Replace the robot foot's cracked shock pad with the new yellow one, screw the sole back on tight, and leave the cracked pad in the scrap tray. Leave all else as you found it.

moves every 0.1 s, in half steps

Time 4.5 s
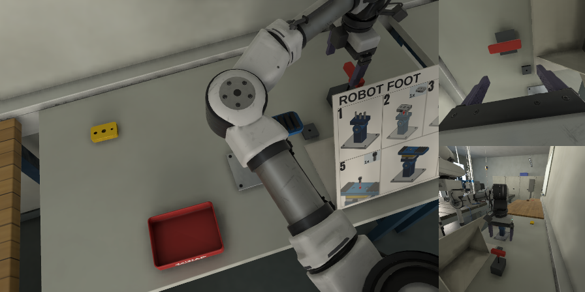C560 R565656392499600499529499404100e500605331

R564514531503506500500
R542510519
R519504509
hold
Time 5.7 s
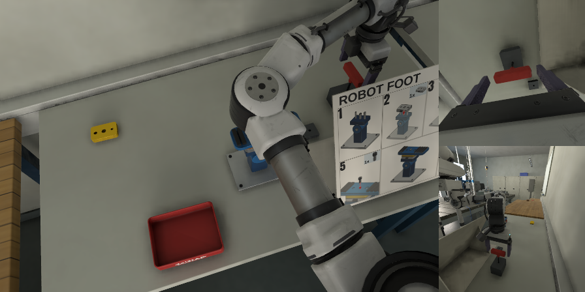C560 R574667396499600500527500404100e507612336

R499536499
R500518497
R501506499
hold
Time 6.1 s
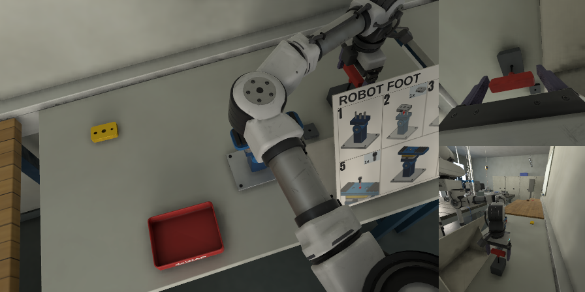C560 R574674396499600500526500403100e506614337

R500500500500500500460
R500500500500500500460
R500500500500500500460
hold
R500500500500500500460
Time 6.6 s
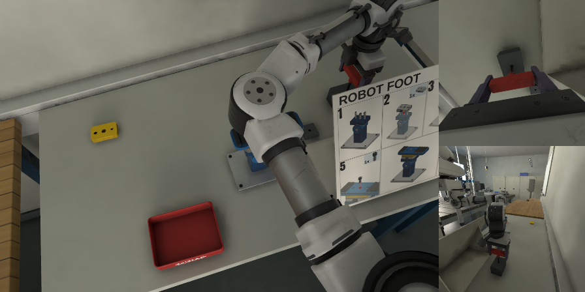C560 R574674396499600500526500403079e506614337

R500500500500500500460
R500496500500500500490
R500482500500500500490
R500462500500500500490
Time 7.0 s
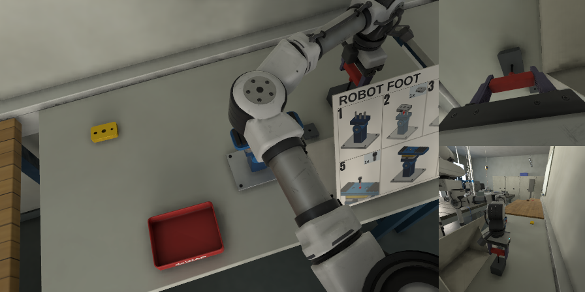C560 R574672396499600500526500403076e507614336

R500444500e504468496
R501436499
R501444499
R500458500
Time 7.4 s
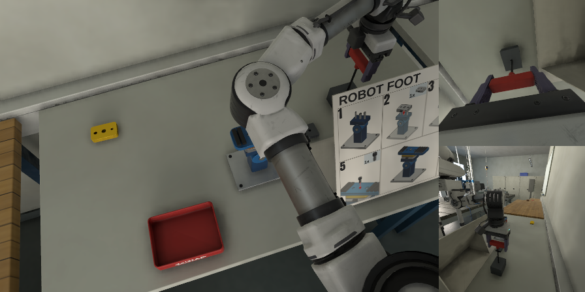C560 R574660396499600500526500403076e507608336

R500478500
R500492500
hold
hold
R485490489500502500500
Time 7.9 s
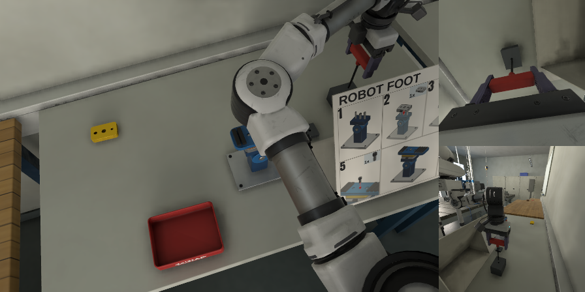C560 R574658396499600500526500403076e508607336

R464476479500508500500
R438458465499530499500e442478464
R418446453499554499500e428476452
R407438447500570500500e423478443
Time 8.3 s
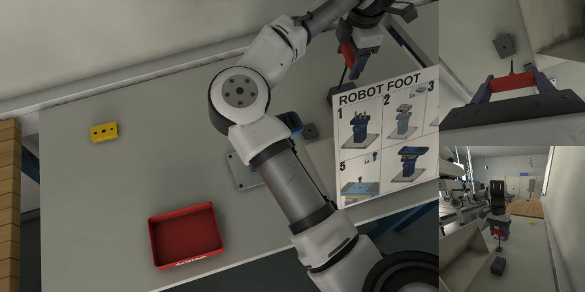C560 R563650389500600500505500400076e496603328

R403436445499580501500e425486439
R402434444499584501500e429492438
R400434442499584501500e432490432
R399436438499584501500e437472420
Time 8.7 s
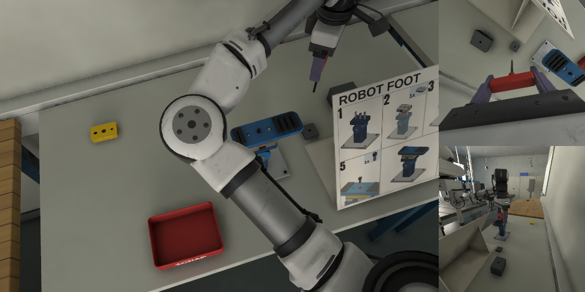C560 R542636377500600501448501414076e481600315

R399442435499586501500e440472411
R402452427499586501500e443474403
R405462421497582500500e446480397
R415474423499570499500e453486399
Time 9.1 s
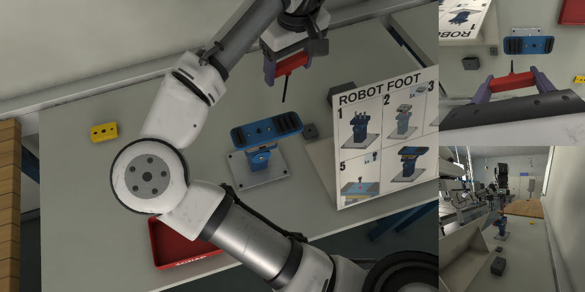C560 R522626362500600501408500460076e469595294

R429484429500552500500e461502414
R447492446499530501500e476494430
R466496463497514500500e489482444
R485498481e497482467
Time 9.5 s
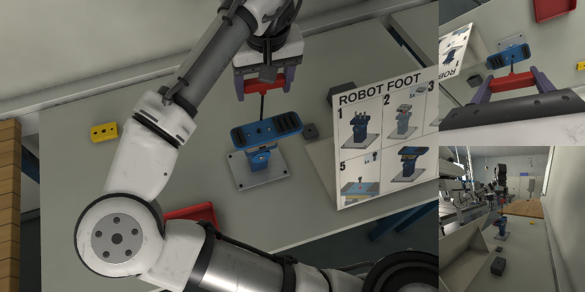C560 R510624351500600500401500485076e463593278

R495500494500500500500
hold
hold
R500508500500512500500
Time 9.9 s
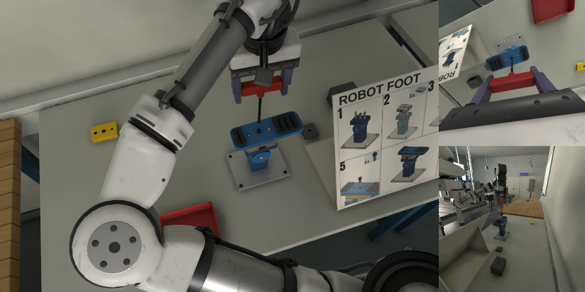C560 R510624350500600500401500485076e463592277

R501514501500526500500
R501518501500534500500
R500518500500536500500e494520505
R500516500500536500500
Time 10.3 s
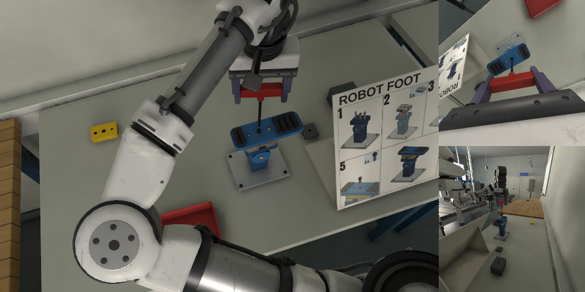C560 R510627350500600500400500507076e461597279

R501516501500534500500
R500518503500530500500
R500518503500524500500
R500516500500514500500
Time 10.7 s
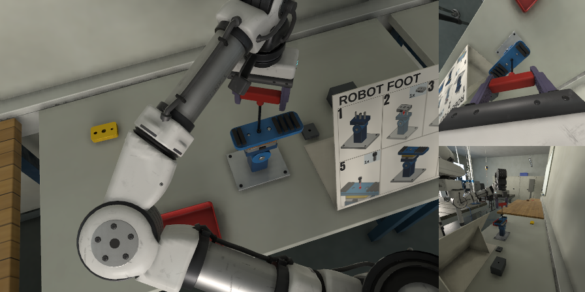C560 R510631350500600500404500529076e460602280

R500514500500498500500e499502496
R500510500500456500500e501482486
R499506501501414501500e504468480
R499506501501392501500e508458479
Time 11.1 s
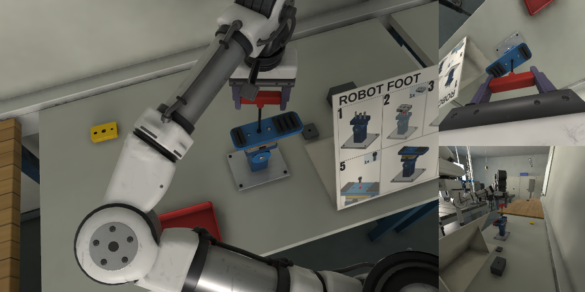C560 R510633350500600501400500501076e461599278

R499506501500388500500e511454476
R499508501500388500500
R499508501500388500500
R497506500500388500500e506478486
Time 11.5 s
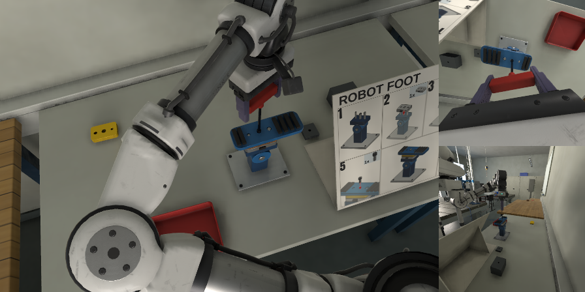C560 R509633350500600501423500436076e463591274

R497506500499388501500e502494496
R497506500499388501500e501498499
R497508500499388501500e499504501
R497508500500388500500e499502499
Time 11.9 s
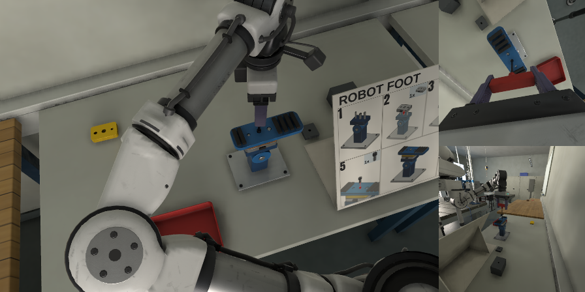C560 R509633350500600500494500400076e463590273

R497506500499388501500e497504500
R499506499499388501500e501496499
R499506499499388501500e501496499
R499506499499388501500e500500500
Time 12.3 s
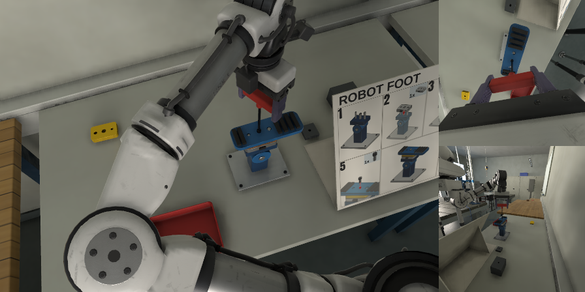C560 R509633349500600500568500427076e463589273

R499506499499388501500e501498499
R499506499499388501500e499504501
R499506499499388501500e499502499
R499506499499388501500e499502501
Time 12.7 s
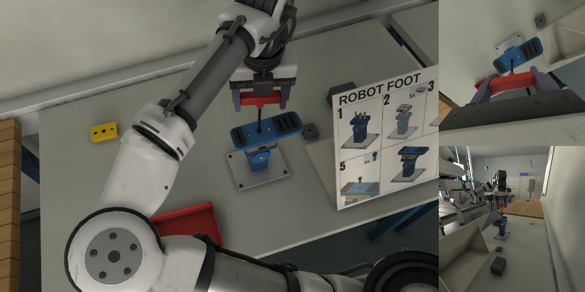C560 R510633349500600500600500509076e463589273

R499506499500388500500e499504501
R500506500500388500500e500500500
R500506500499388501500e498504504
R500506500499388501500e500502503
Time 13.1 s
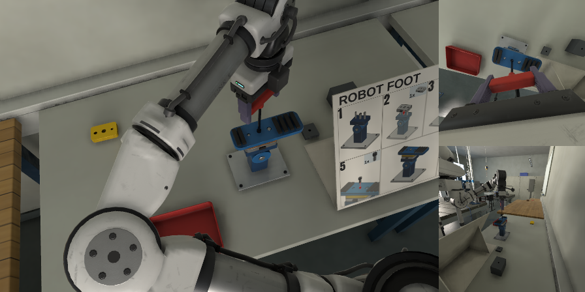C560 R510633349500600500562500578076e463589273

R500506500500388500500e499502499
R500506500500386500500e499504501
R500506500500388500500e500498500
R499506501499388499500
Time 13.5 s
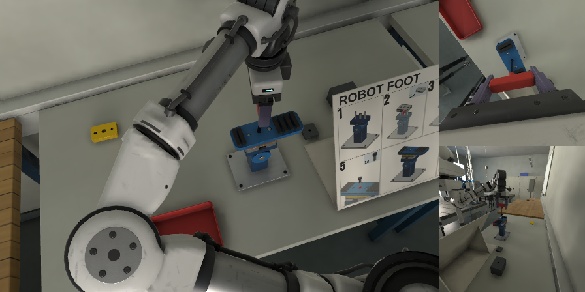C560 R510633350500600501486499599076e463589273

R499504501500396500500e510474491
R500494500500432500500
R500486500499480501500
R499482499500540500500
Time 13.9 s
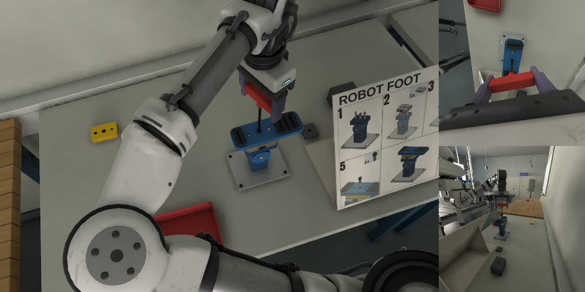C560 R510632350501600501441500580076e465585272

R499490499500586500500
R500496500500606500500
R500498500500610500500
R500498500500612500500e495522513
